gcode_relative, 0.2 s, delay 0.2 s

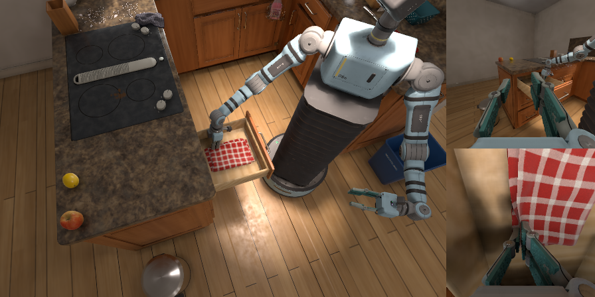R 396 -478 754, 19 1 -98, 70 70 14, 2. L 477 185 1041, 24 -97 0, -97 -24 0, 39. Camera 923 -159 1970, -39 -20 -90, -45 89 0

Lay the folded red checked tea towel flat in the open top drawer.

T1 G91 G1 X1.8 Y-0.3 Z5.9 A0.0 B0.0 C0.0 S0.0
T2 G91 G1 X0.0 Y0.1 Z0.0
